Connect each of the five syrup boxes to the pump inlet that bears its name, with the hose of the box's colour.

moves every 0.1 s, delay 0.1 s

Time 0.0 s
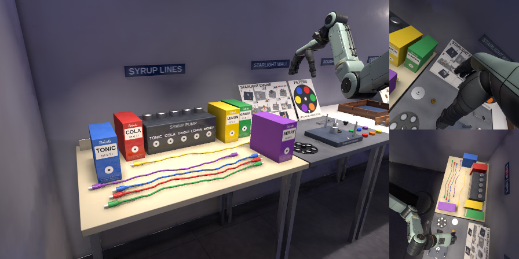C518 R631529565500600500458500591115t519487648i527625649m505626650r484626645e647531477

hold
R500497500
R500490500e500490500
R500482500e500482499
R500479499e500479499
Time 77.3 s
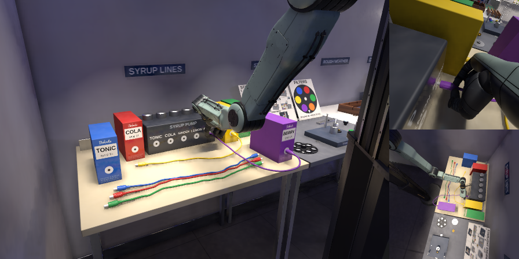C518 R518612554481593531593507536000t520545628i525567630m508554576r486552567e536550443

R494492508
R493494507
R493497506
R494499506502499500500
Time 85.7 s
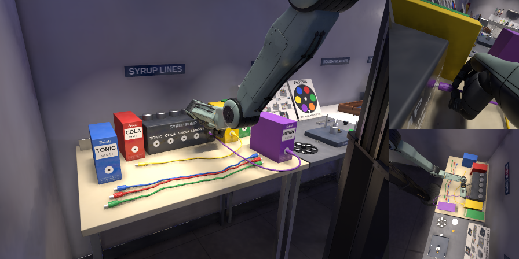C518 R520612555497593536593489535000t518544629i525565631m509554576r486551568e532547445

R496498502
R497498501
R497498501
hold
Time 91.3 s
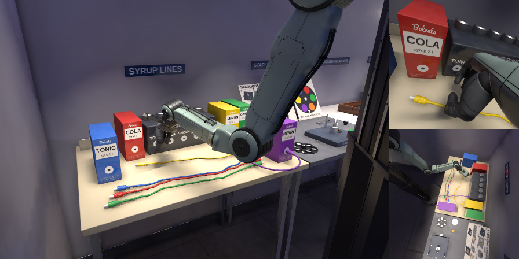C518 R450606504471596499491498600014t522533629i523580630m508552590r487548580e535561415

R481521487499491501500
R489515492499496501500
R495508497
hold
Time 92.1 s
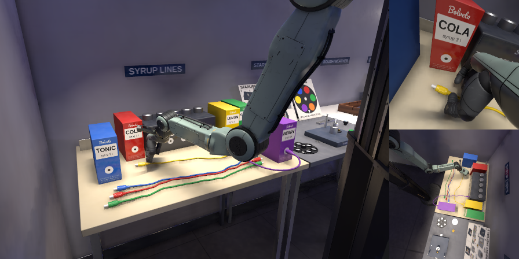C518 R442617498471596494479500598014t522533629i523580630m508552590r487548580e532561416

R497518498t500504500i501495500
R500513498i501495500
R501508499t500502500i501495500
Ri500495500
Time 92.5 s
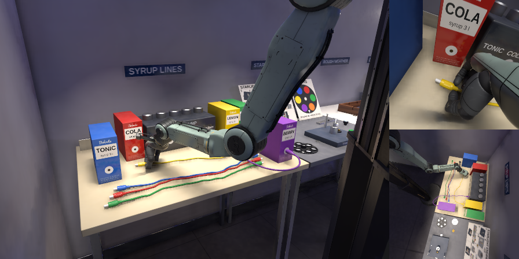C518 R440624498471595493479500598006t522538629i524573631m508552590r487548580e531560416

Rt500502500i500495500
Rt499502500i500495500
Rt500503500i501495500
R500502500t500503501i501495500
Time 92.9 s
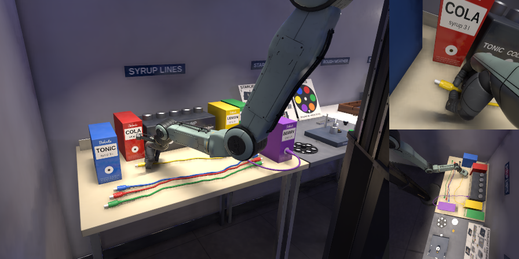C518 R440624498471595494479500598001t522540628i524568631m508552590r487548580e531560416

Rt500503499i500497498m500500499
R500503499t501510495i502491494m500500497r500501497
R500502500t502517491i503485489m500500496r500500496
R502495501t503520490i504482489m500500496
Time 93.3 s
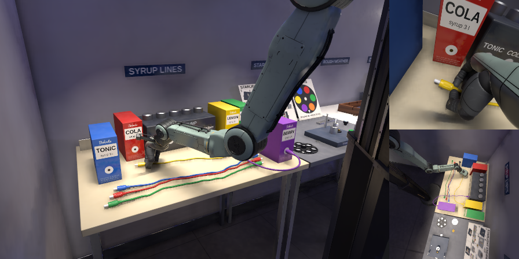C518 R440624498471595494479500598000t522542627i525565630m508552588r486549578e531560416

R505485503500501500500t502519491m500500496r500500497
R511472508499507500500t502515493i502486492m500500496r500500497
R519465512497513500500t502511495i502489494m500500496r500500497
R530469517495519500500t502511496i502490495m500500496r500501497
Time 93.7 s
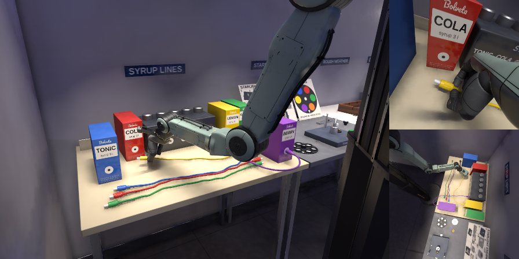C518 R444616500470595495486501599000t522543628i525565630m508552582r487548574e532561416

R538478520494524500500t502513494i502488493m500500496r500501497
R540486521494527500500t502515493i503486492m500500497r500501497
R540492521494527499500t503517491i501484490m500501497r500501497
R538494520494527499500t504518490i499483489
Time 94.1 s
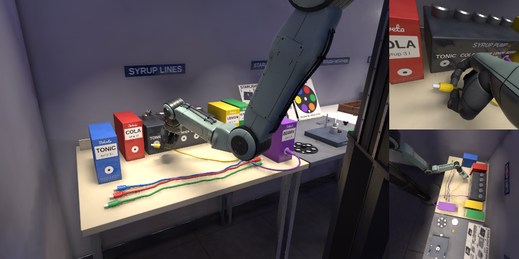C518 R460607509468595498523510597000t520543628i528565630m508553578r486550570e534561417

R536494519494527499500t505519490i503481488m500501498r500501498
R536495519494527499500r500502499
R536496519494527499500
R537495520494527499500
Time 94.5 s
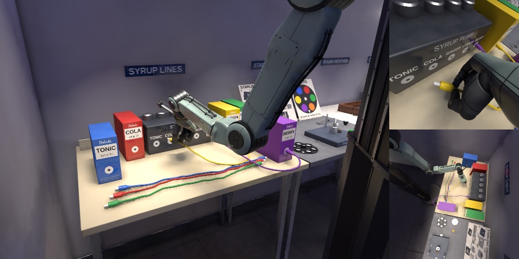C518 R476605517468595502559518578000t520543628i525565631m508554576r486552568e534559422

R538495522494527499500
R540497523494527499500
R541499523494526499500
R537508524495523499500
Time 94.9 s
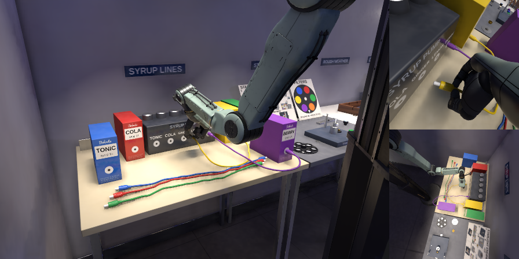C518 R494603527470595507586524546000t520543628i525565631m508554575r486552568e532555432

R532517523496520499500
R521518517497513499500
R511515510499507499500
R504508504
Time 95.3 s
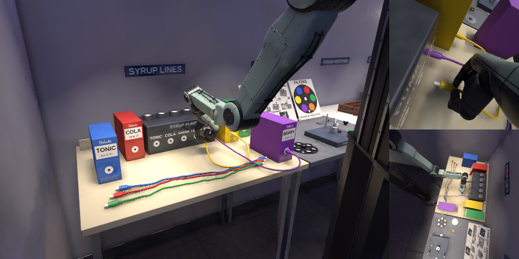C518 R506610536472596508594526521000t520543628i525565631m508554575r486552568e532549443

hold
Rt505518491i504482489
R500500499t504514494i503486492m500501499r500500499
Rt503510496i502490494r500500498
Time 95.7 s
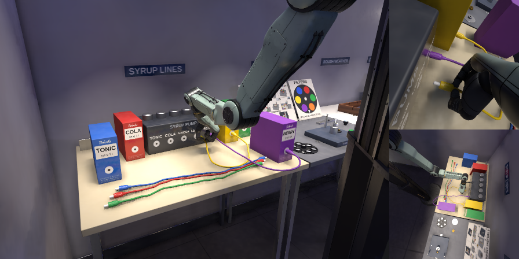C518 R506611537473596509595525520000t520543628i525565631m508554575r486552568e532548444

R500501501t503509496i502490494r500500499
R498504504502498498500
R495507508504497496500m500499501r500500501
R494506510504497496500t503511495i502489493
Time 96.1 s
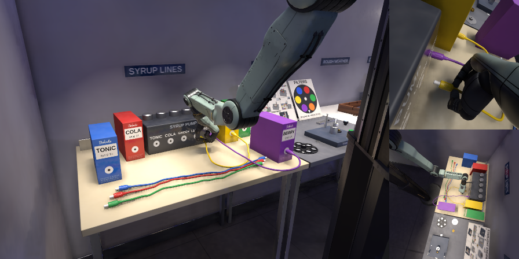C518 R506613538475596511595523522000t520543628i525565631m508555575r486552566e532548445

R495504511504497496500t504513494i503487492
Rt504515493i503485491
R500500501t504517492i504483490
Rt504516492i504484490
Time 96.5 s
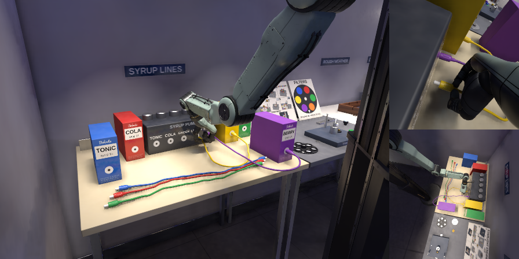C518 R504614542479597514595517526000t520543628i525564631m508554575r486552567e529545446

Rt503512495i502488493m500501499r500500499
Rt503510496i502490494
R499500501500499500500
R499500503500497500500m500500501r500500501
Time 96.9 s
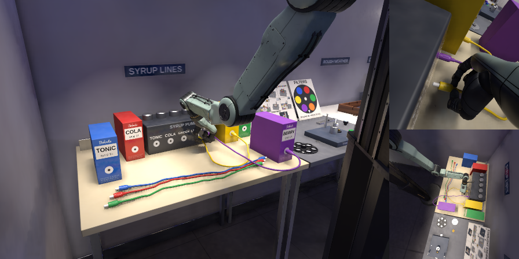C518 R504614542478597514595517526000t521543629i527564632m508555575r486552566e529546446

R499499504501496500500
R499499504501497500500
R498500504
R498500504
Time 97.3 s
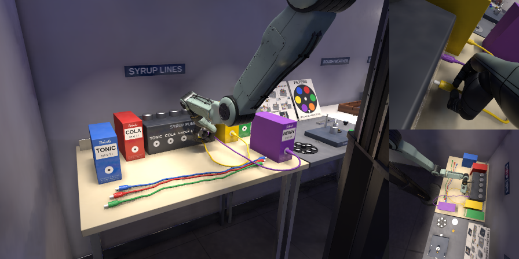C518 R504614544478597514594517531000t521543629i525565632m508555576r486552567e529545447

R498499505
Rt503513494i502487492
R497499504t504515493i503486491
Rt504516492i501484490
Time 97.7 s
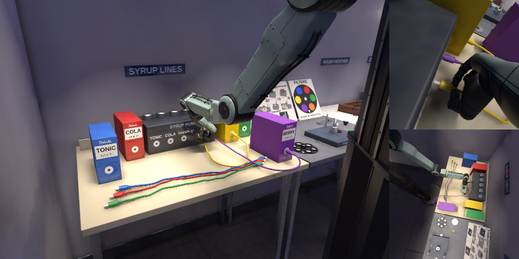C518 R504615544478597513594517530000t521543628i530565632m508555576r486552567e529545448

R496498504t504517491i498483489
Rt506519490i503480487
Rt506520489i503479486
R499498502
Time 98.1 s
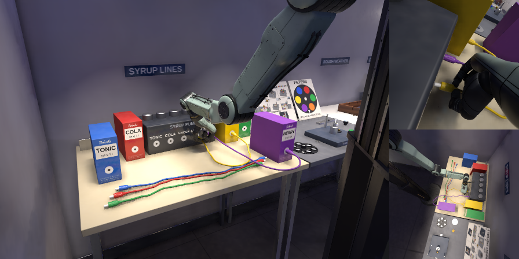C518 R503614544478597514594517530000t518544628i525565632m508555576r486552567e529544448

R501498497
R503499492
R503500492t507518490i504481487
Rt506514493i503485490m500500499r500500499
